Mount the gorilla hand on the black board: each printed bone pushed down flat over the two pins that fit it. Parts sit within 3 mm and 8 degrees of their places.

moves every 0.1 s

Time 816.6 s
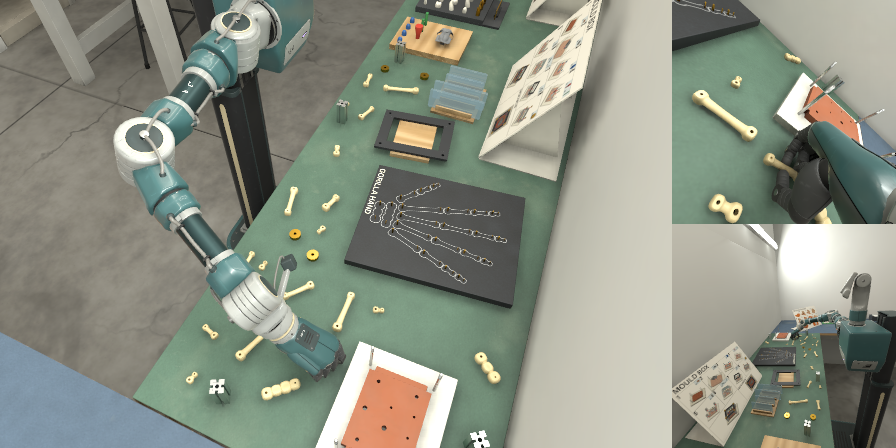C553 R493720332499600500594501466000t518535606i519555607m507544571r490540563l479539557e419647397

R499488502m500500497r500500497l500500498
R500483502i501497498m500500497r500501498l500500498
R500481503t501503499m500500497r500501498l500501498
R500487503
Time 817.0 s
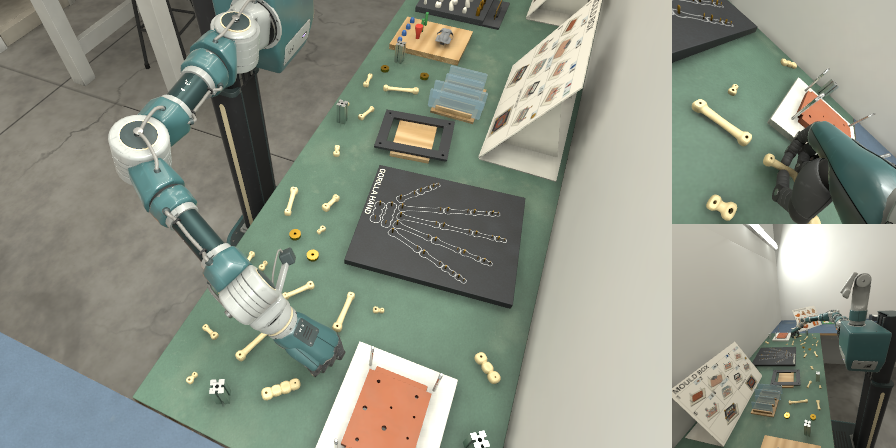C553 R493714332499600500594501465000t517535606i519555608m507544567r490541560l479540554e418646398

R499494502
hold
hold
hold
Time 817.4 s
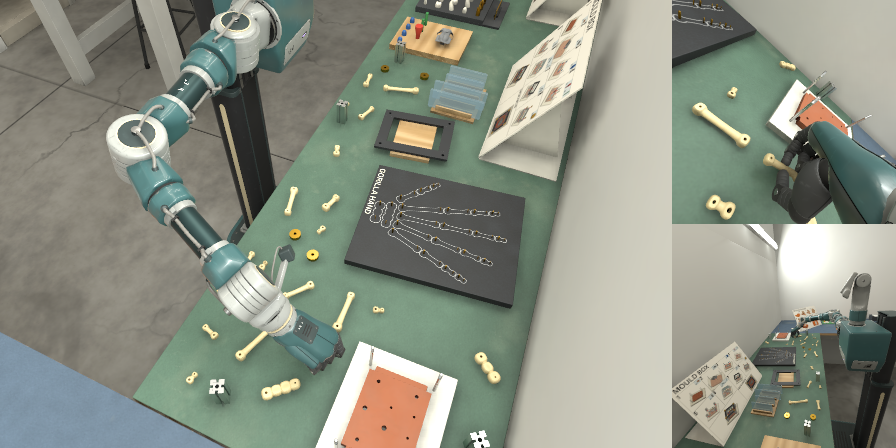C553 R493713332499600500594501466000t518535606i519555608m507544566r490541559l479541554e417646398

R506497507500504500500
R513494513499509500500
R522491522499516500500
R527489528499521500500
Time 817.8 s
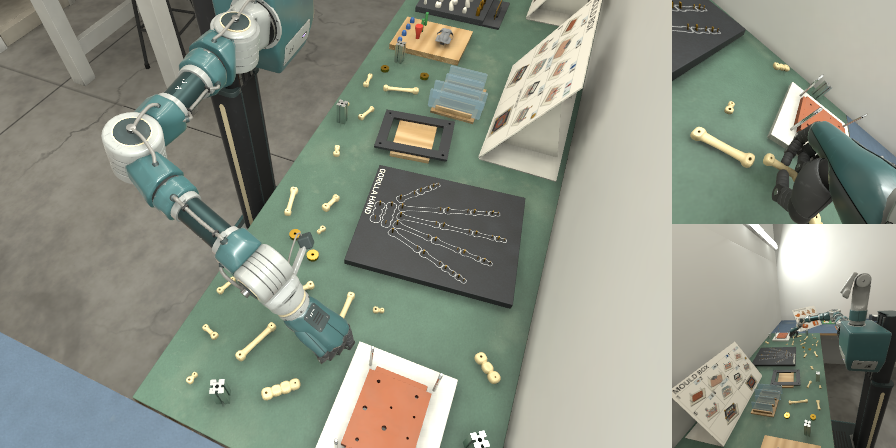C553 R499711337499600500587501451000t518535606i519555607m507544566r490541559l479541554e416645399

R532488532500525500500
R535489533500527500500
R537490533500528500500
R541493537499530500500
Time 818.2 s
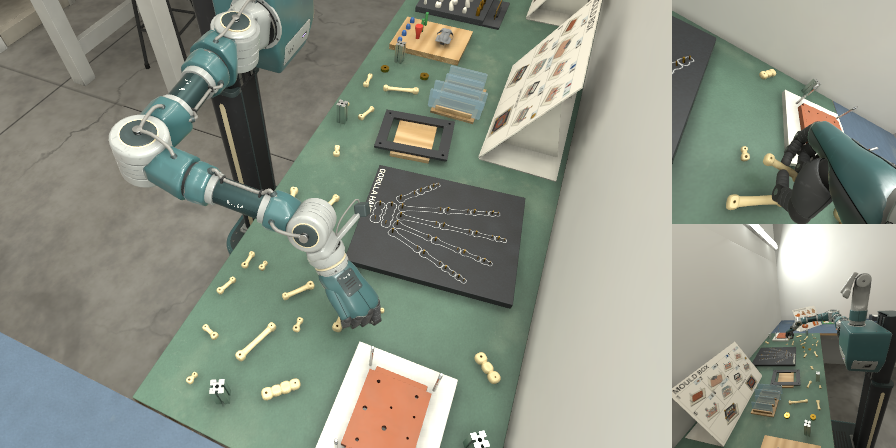C553 R514707350499600500564501423000t518535606i519555607m507544566r490541559l479541554e419646398

R545495542499534500500e544505486
R549498547499537499500e561505486
R550499548499539500500e574503489
R550502548499540501500
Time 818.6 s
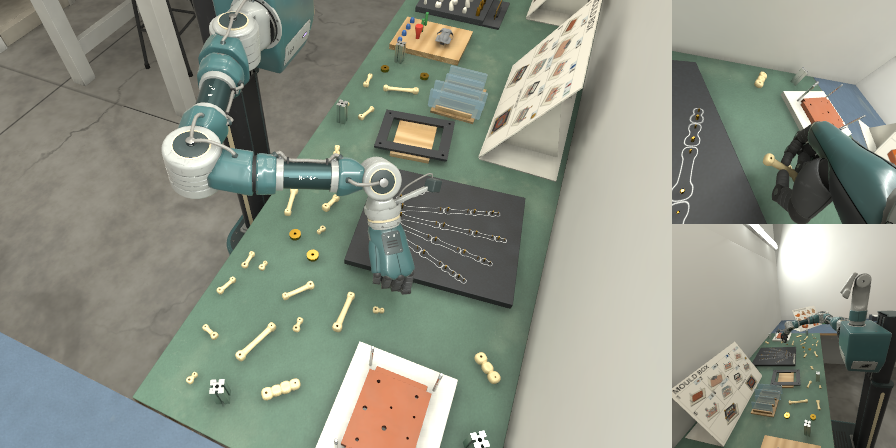C553 R533707368499600499518499402000t518535606i519555607m507544566r490541559l479541554e441648393

R550501547499540501500
R547503546500538501500
R542504542500534501500
R535506535500529501500
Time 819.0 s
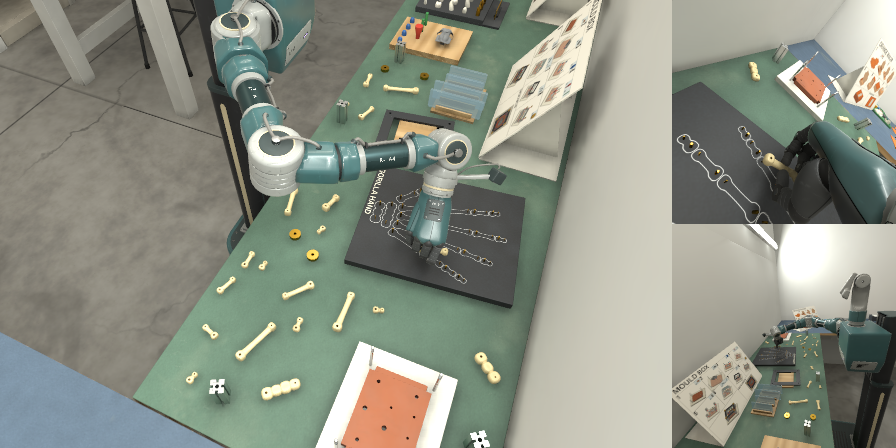C553 R552708385498600499468498405000t518535606i519555607m507544566r490541559l479541554e475651397

R528508526500523501500
R520508518500516501500e537505519
R512507512500510500500e524501513
R506503507500505500500e513497507
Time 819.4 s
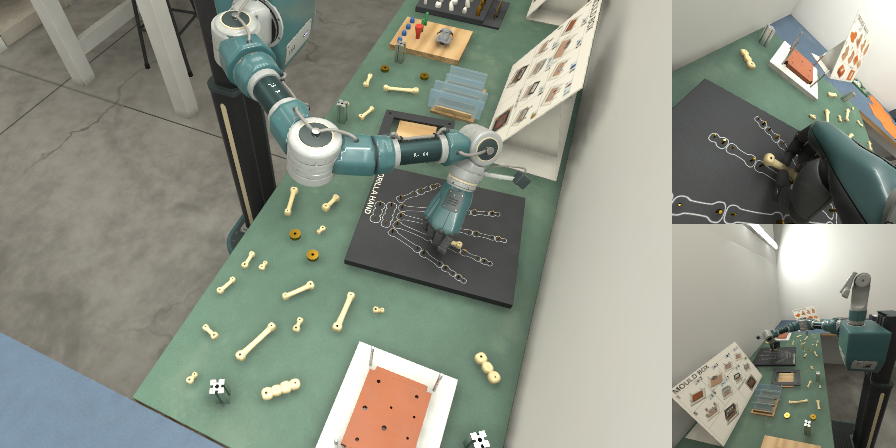C553 R559711392497600499449498414000t518535606i519555607m507544566r490541559l479541554e491654404

hold
hold
hold
hold
R501498503499502500500
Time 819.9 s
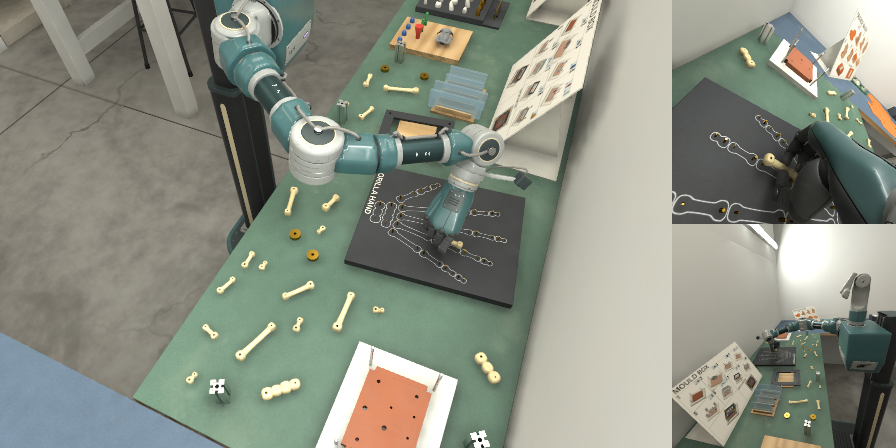C553 R560711392497600500449498414000t518535606i519555607m507544566r490541559l479541554e492653404

R502497504499503500500e505495503
R502498504e506493503
Re504494502
R499501502
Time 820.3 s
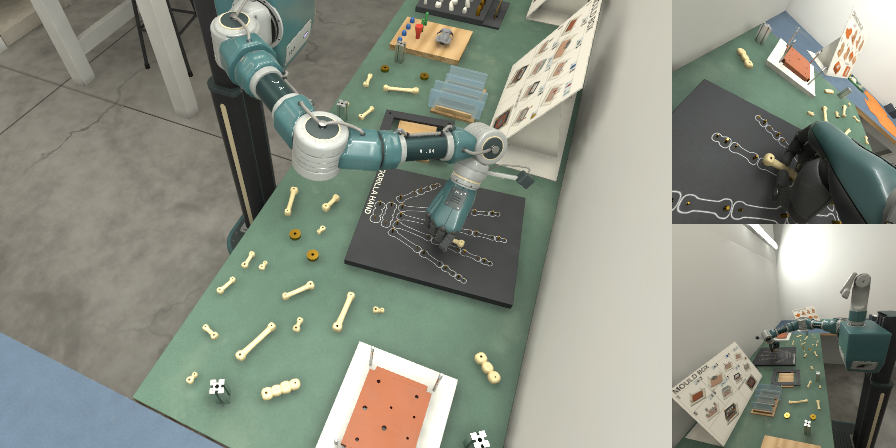C553 R560711393497600499446497416000t518535606i519555607m507544566r490541559l479541554e494651405

R498503501
R498504500
R498502500
R499501501
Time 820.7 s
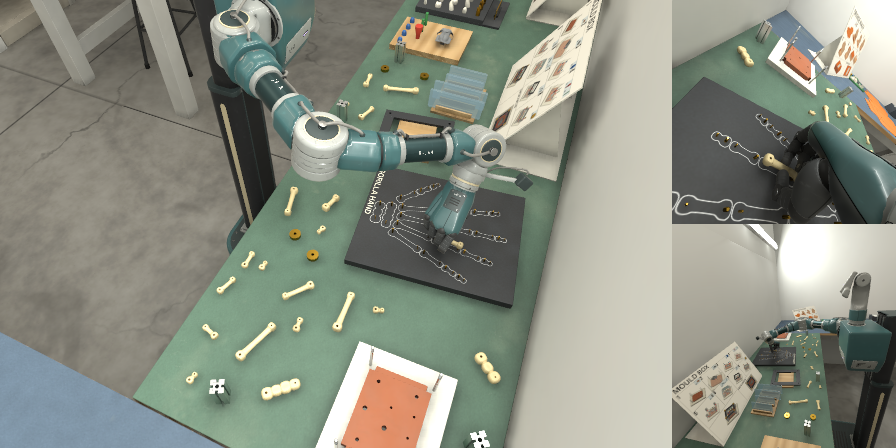C553 R560712392497600499447498416000t518535606i519555607m507544566r490541559l479541554e494651405

hold
hold
hold
R499497502499500498500
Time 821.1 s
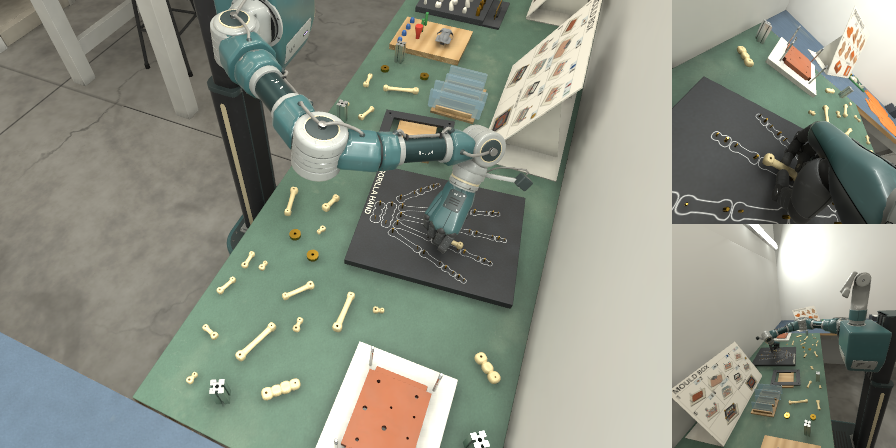C553 R560712392497600499447498416000t518535606i519555607m507544566r490541559l479541554e494651405

R499495502499500497500
hold
R499498501
R499500501
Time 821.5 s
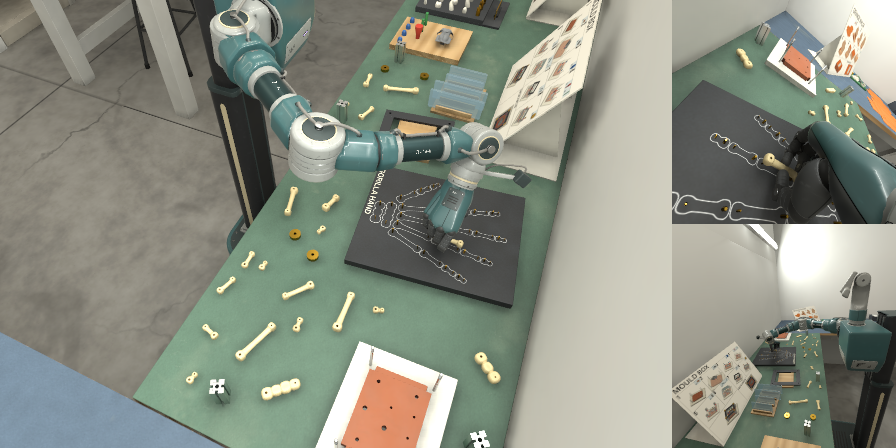C553 R560711393500600498446498416000t518535606i519555607m507544566r490541559l479541554e492651405

R498501501
R498502501
R498502501
R499501501
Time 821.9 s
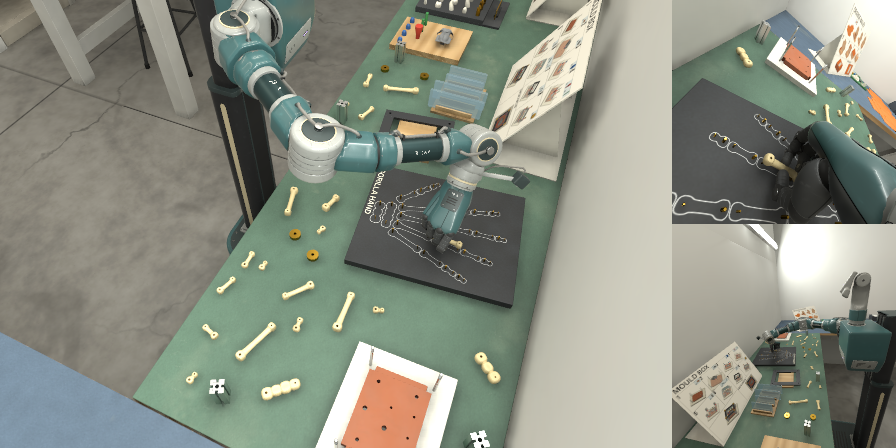C553 R560712392500600498446498416000t518535606i519555607m507544566r490541559l479541554e492652404

R499501501
hold
hold
hold
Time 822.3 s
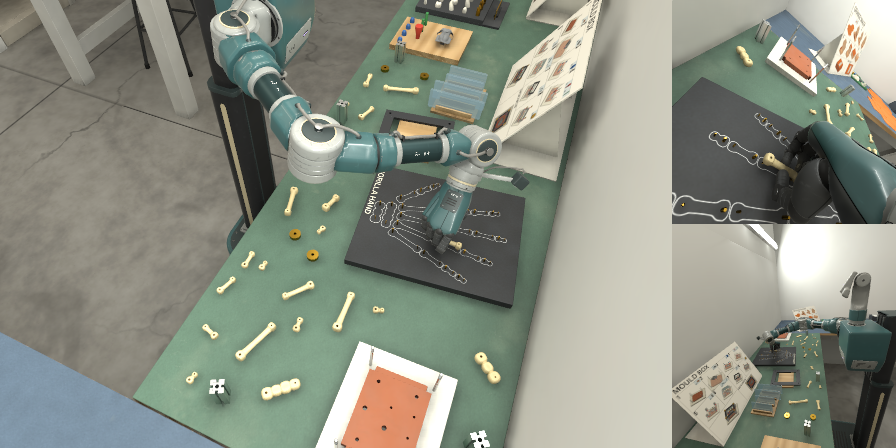C553 R560713392499600498446498416000t518535606i519555607m507544566r490541559l479541554e492652404

R500499502
R500500502
hold
R499500500
